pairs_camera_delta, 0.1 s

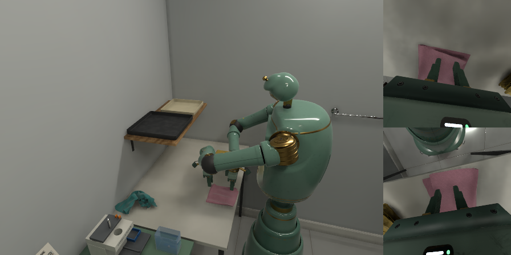R 241 349 1410, 1 90 44, -30 42 -86, 30. L 114 336 1448, 11 91 41, 31 -42 85, 30. Base. Camera 1010, -3 -90 -43

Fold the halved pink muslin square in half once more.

R: position x=+0 y=+0 z=+2 rotation rx=+0.0 ry=-0.7 rz=-0.4 | L: position x=+0 y=-1 z=+2 rotation rx=+0.0 ry=+0.1 rz=-0.3 | base forward=+0 left=+0 turn_left=+0.0
